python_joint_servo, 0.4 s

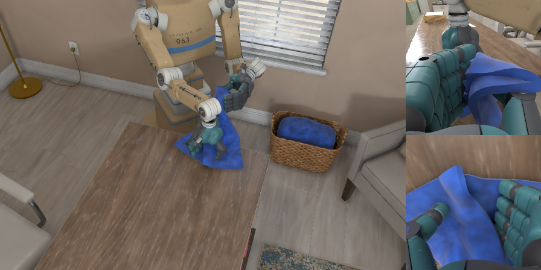R joints 72 15 40 16 -107 158, 722 -212 808, -2 -1 -100, -86 -51 2, 78, tips 0 -54 180, 43 50 183, 14 50 183, -14 50 183, -43 50 183. L joints 29 -1 109 60 -70 50, 602 -55 947, 44 -88 -14, -89 -45 0, 0, tips 0 17 181, 43 -6 183, 14 -7 183, -14 -7 183, -43 -6 183. Torso joints 367. Camera 1728 -751 2145, -61 31 -73, 45 89 0
right.servo_j([1.259, 0.259, 0.703, 0.283, -1.869, 2.754])
right.gripper.move(0.078)
right.move_thumb(0.000, -0.054, 0.180)
right.move_index(0.043, 0.050, 0.183)
right.move_middle(0.014, 0.050, 0.183)
right.move_ring(-0.014, 0.050, 0.183)
right.move_little(-0.043, 0.050, 0.183)
left.servo_j([0.498, -0.011, 1.894, 1.042, -1.221, 0.864])
left.gripper.move(0.000)
left.move_thumb(0.000, 0.017, 0.181)
left.move_index(0.043, -0.006, 0.183)
left.move_middle(0.014, -0.007, 0.183)
left.move_ring(-0.014, -0.007, 0.183)
left.move_little(-0.043, -0.006, 0.183)
torso.move(0.367)

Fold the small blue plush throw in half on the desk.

right.servo_j([1.259, 0.257, 0.691, 0.279, -1.869, 2.753])
right.gripper.move(0.055)
right.move_thumb(0.000, -0.048, 0.180)
right.move_index(0.043, 0.042, 0.184)
right.move_middle(0.014, 0.042, 0.184)
right.move_ring(-0.014, 0.042, 0.184)
right.move_little(-0.043, 0.042, 0.184)
left.move_thumb(0.000, -0.009, 0.168)
left.move_index(0.043, 0.004, 0.179)
left.move_middle(0.014, 0.004, 0.179)
left.move_ring(-0.014, 0.004, 0.179)
left.move_little(-0.043, 0.004, 0.179)
